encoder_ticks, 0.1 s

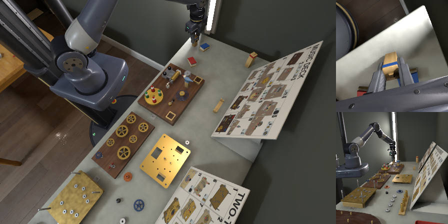R joints -51 62 57 0 60 -102, 432 457 42, 0 1 -100, 47 88 1, 23. Torso joints 505. Base. Camera 625 -280 720, -22 37 -90, 92 37 -8
1471,2755,2698,2052,2735,892,23,505,0,0,2048

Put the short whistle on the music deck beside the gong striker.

1471,2748,2700,2051,2737,899,15,505,0,0,2048
